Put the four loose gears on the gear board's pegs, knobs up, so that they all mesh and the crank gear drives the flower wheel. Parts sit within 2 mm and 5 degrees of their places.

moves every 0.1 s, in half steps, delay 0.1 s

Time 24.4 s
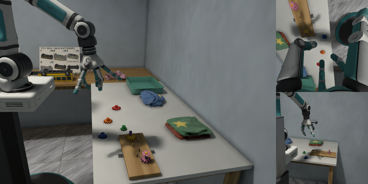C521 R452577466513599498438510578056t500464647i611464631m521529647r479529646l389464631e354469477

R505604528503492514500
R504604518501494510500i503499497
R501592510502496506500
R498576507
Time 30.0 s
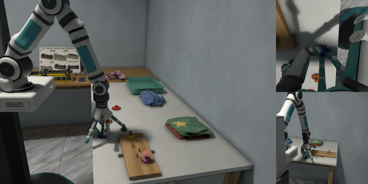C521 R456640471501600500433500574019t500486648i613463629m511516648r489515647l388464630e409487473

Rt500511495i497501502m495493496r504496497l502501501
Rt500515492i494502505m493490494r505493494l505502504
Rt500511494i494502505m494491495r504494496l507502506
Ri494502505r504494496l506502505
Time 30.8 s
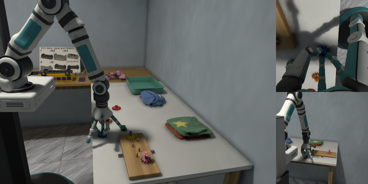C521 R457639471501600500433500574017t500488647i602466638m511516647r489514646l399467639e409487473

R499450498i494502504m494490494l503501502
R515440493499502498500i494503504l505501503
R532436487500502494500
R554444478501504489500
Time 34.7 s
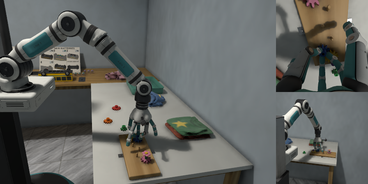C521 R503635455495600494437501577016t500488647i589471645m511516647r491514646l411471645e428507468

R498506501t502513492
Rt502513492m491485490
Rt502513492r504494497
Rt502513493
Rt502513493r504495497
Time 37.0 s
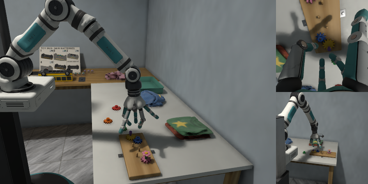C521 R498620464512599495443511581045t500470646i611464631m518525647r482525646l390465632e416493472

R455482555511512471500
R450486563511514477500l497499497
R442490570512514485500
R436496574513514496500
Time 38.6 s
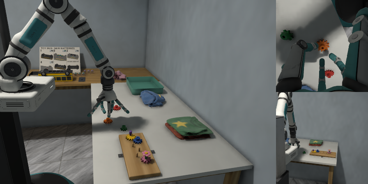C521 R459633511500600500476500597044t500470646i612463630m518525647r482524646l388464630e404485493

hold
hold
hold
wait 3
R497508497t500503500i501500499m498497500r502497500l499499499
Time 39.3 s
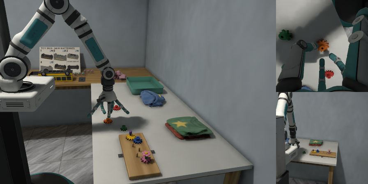C521 R459633512500600500476500597044t500470646i612463630m518525647r482524646l388464630e405486493

R497518497t500504500m497496500r503496500
R497524499499502498500t500504500m497496500
R498526501t500504500m497496500r503496500l499500499
R497522499t500504500m497496500r503496500
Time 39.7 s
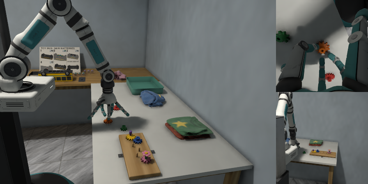C521 R458639512500600499477501597035t500475646i611464631m515520647r485521647l388463630e408489495

R499516498502500499500t500504500m497496500r503496500
R497508497t500504500m497496500r503496500
R497502497t500504500m497496500r503496500
R497500499t500504500m497496500r503496500
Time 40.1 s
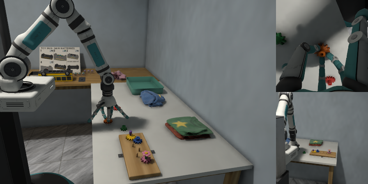C521 R458641512500600500477500597024t500480646i611464631m512516647r489516647l389464631e410490495

Rt500505500m497496500r503496500
Rt500505500m497495500r503495500
Rt500499500m497495500r503495500
R499496498t500503498m498497498r502497498
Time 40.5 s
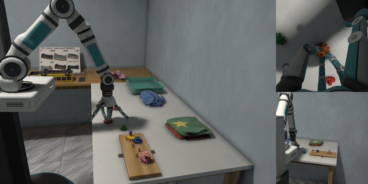C521 R458641512500600500477500597016t500482647i611464631m509512648r491512648l389464631e410490495

R499488498t500509495i499500500m496495495r504495495l501500500
R499474498t500515492i497501503m494493493r506493493l504501503
R501458496i494502505m493492494r507492494l506502505
R504444492i494502504r507491494l505502504
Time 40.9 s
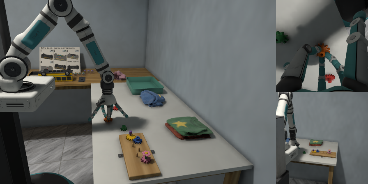C521 R458637512500600500477500597015t500484646i607465634m509512646r491512646l394465635e408488494

R514434478502504493500i495502504l503501502
R526428459504508486500i494502504m494491494l502501501
R538432443505510477500i494502504
R548442431507512470500
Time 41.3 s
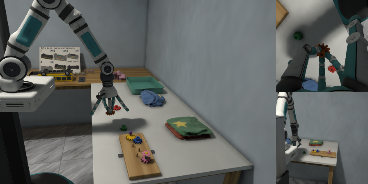C521 R463623505508600502481500598014t500484646i600467639m509512646r491512646l403469642e399481489

R550456424506514468500i495501503l497499498
R551468421504516467500
R550482416501518472500i496501502
R550490409499518479500
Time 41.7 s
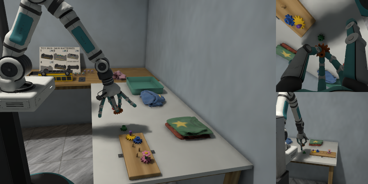C521 R476614487534594503493499600014t500484646i594469643m509512646r491512646l403469642e391476479

R551496402499518485500
R553496400497520492500i498501501
R548496399497520499500
R542496399499520503500
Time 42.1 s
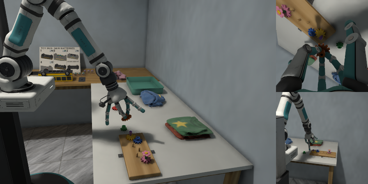C521 R488613465539592497507500600014t500484646i592470644m509512646r491512646l403469642e396479473

R537502399501520510500i498501501m493492495
R536506401502520518500
R532514409505518526500
R525518418506516530500
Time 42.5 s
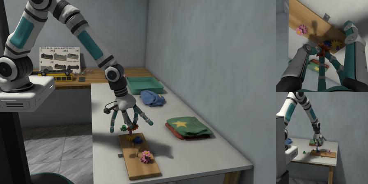C521 R495615444526596495522500598014t500484646i590471645m509512646r491512646l402469642e406486464

R519522430508514531500
R514526442508512529500
R510532454506508523500
R506536466504506518500
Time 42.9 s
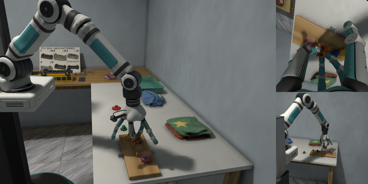C521 R498620432506600499530499595014t500484646i590471645m509512646r491512646l402469642e415495458

R502536480503504509500
R500530494501502502500
R499520498
R498512501i499500500r508491494
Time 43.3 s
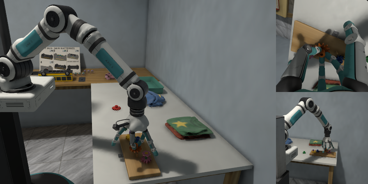C521 R499628428500600501532499595014t500484646i590471645m509512646r491512646l402469642e422503454

hold
hold
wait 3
R499498503
hold
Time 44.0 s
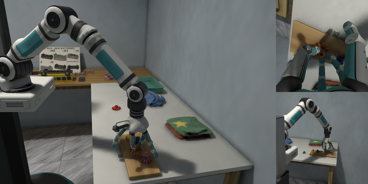C521 R499629428500600500532499595014t500484646i589471645m509512646r491512646l402469642e422504454

hold
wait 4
R500498500500498500500
R502502499502496499500
R501504497502494499500t500511494m493491494r509491494
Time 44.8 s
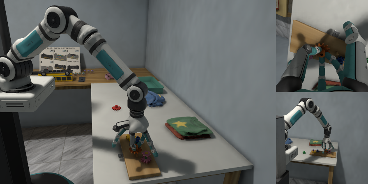C521 R499629428500600500532499595014t500484646i589471645m509512646r491512646l402468642e422504454

R501504497501492497500
R503504497501494497500
R503504497
R504504499
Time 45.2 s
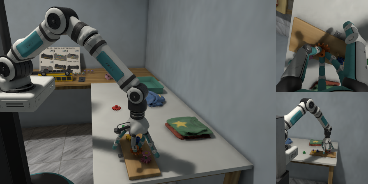C521 R500630428501600502527498596014t500484646i589471645m509512646r491512647l402468642e423505453

R502502499
R500502500
R497504499
R497508499
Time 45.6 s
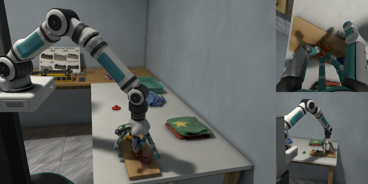C521 R500632427501600502527498596014t500484646i589471645m509512646r491512647l402468642e424506453

R500510500
R499510503
R498510501
R498510501
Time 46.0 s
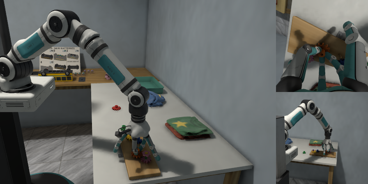C521 R501634427501600502527498596014t500484646i589471645m509512646r491512647l402468642e425508452

R499510503
R499508503m492492494r508491493
R499506503
R499504503
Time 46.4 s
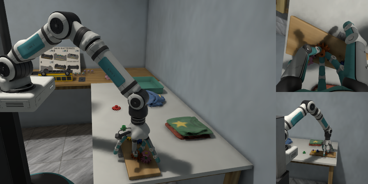C521 R501637427501600502527498596014t500484646i589471645m509511646r492512646l402468642e426509452

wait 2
R498500501t500506497m496496497r504496497l499500499
Rt500501500m500499500r500499500l499500500
Rt500499500m500501500r500501500
Rt500499500m500501500r500501500
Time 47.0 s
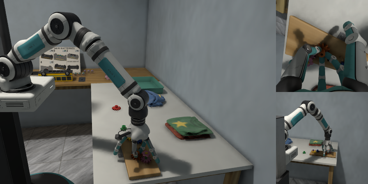C521 R501637427501600502527498596016t500483646i589471645m510512647r491513647l403469642e426509452

R498498501t500499499m500501499r500501499
Rt500498500i502500499m501502500r499501500
R498496501t500495500i503499499m503505500r497505500
R500492500t500490500i512496493m505508500r495508500l492497494
R498482501t500488500i515495491m507509500r493509500l490496492
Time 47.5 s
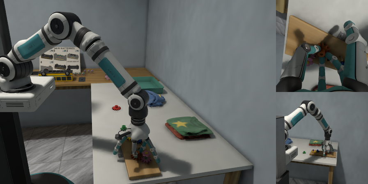C521 R501636427501600502527498596027t500477646i593470643m512517646r488517646l401468640e425509452

R498468501t500492500i515495490m506508500r494507500l489496491
R498450507499502498500t500497500i512496491l492497493
R499440517498504494500i508497493l494498495
R500440536495508485500
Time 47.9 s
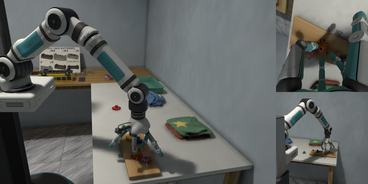C521 R501627429503600501529498596044t500469646i610464632m518524646r483524646l389464631e421502454

R499448553494512475500i503499497r500501500
R497458566494516470500
R495468573497518467500
R493478580502518468500
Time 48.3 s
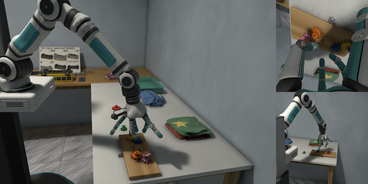C521 R502618443525597495539495592045t500469646i612463629m518524646r483524646l387463629e411490463

R492484587507520470500
R491490598511522477500
R490494607516522484500
R484494609519522494500
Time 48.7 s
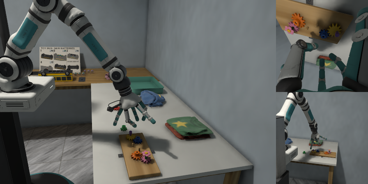C521 R501615464541591496551481584045t500469646i612463629m518524646r483524646l387463629e405484472

R478494609521522499500
R477496607522522501500
R478500604522522501500
R475502606522522503500
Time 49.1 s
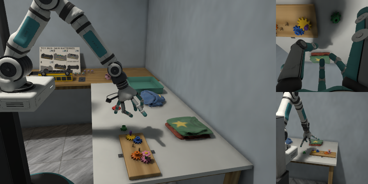C521 R497615485541591502563470572045t500469646i612463629m518524646r483524646l387463629e403482478

R468502606522522503500
R464498607520522504500
R462496606521522506500
R461498602522522507500
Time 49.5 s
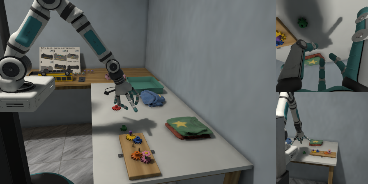C521 R491615509540591509575462555045t500469646i612463629m518524646r483524646l387463629e400482486

R459502598520522510500
R457504597516522516500
R454504594510522522500
R454508588503520527500
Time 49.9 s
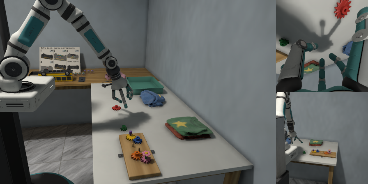C521 R481616534531594514588466533045t500469646i612463629m518524646r482524646l387463629e398482496

R457516578498518530500
R460526570494518532500
R463534565489516531500
R466542556488512527500
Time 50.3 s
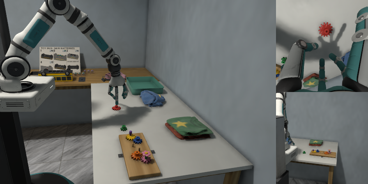C521 R471622551511599506597488522045t500470646i612463629m518525646r483524646l387463629e403489507

R472546543490510520500
R482544527494508513500
R488534515497504505500
R493522504
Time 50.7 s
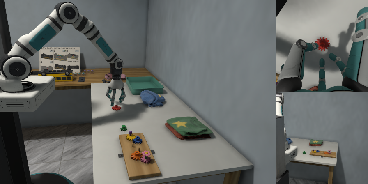C521 R467631558500600500599500516045t500470646i612463629m518525646r483524646l387463629e408496514

R497512499
R499504498
hold
hold
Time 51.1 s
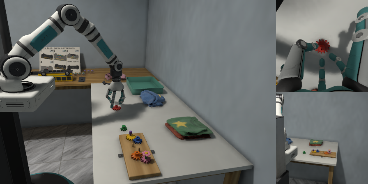C521 R467634558500600500599500516045t500470646i612463629m518525646r483524646l387463629e409498515

hold
hold
R499498496
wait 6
R499506498500502500500t500502500m498498500r502497500
R499516498t500504500m497497500r503496500
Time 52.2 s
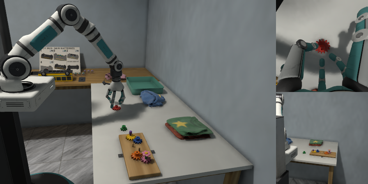C521 R467634558500600500599500516044t500470646i612463629m518524646r483524646l387463629e409499515

R499522498500502500500m497497500
R499522498t500504500m497496500r503496500
R499518498t500504500m498496500r503496500
R499512498t500504500m498496500r503496500
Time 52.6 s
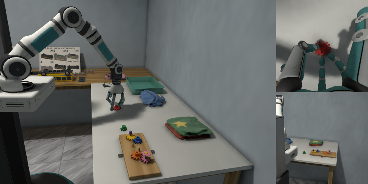C521 R467639558500600500599500515033t500475646i612463629m514520646r486519647l387463629e411502517

R499506498t500504500m497496500r503496500
Rt500504500m497496500r503496500
Rt500504500m497496500r503496500
Rt500504501m497496500r503496500
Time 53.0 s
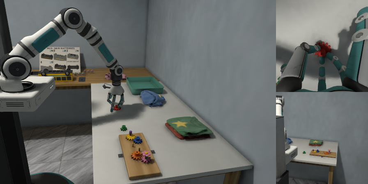C521 R467641558500600500599500515022t500480646i612463629m511516647r489515647l387463629e412502517

Rt500504501m497496500r503495500
Rt500505500m497496500r503495500
R499496498t500502499m499499499r501498499
R497486499t500506496i498501502m497496497r503495496l501500501
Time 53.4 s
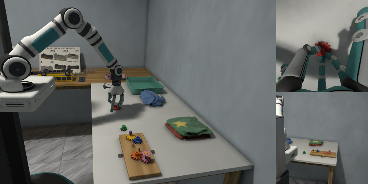C521 R467640558500600500599500515017t500483648i612463629m510513648r491512648l387463629e412502517

R497472499t500511493i495502504m494492494r506492493l504501504
R500456494501502497500t500514492i494502505m493490493r507490493l507502506
R505444484503504497500t500512493i494502505r507491494l507503506
R514434472508506491500i494502505m494491494l506502505
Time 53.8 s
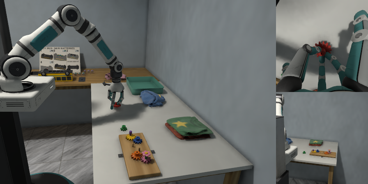C521 R468634557501600500599499514014t500484646i608465633m509513646r492511646l392465634e409499515

R521430461511508484500i494502505l506502505
R528436446515512476500i494502504l506502504
R536444433516514473500i494502504
R540454425516516471500i494502504l503501502
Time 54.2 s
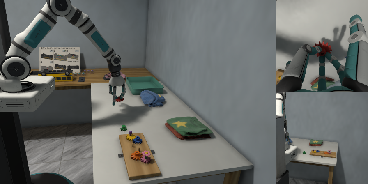C521 R475618546518598511598481504014t500484646i600468639m509513646r492511646l401468640e400485502

R542466418514518472500i493502504l505502503
R541478410511520477500i493502504l505502503
R543486403507522483500i494502503
R542494399503524490500i495502502m495490494l503501502
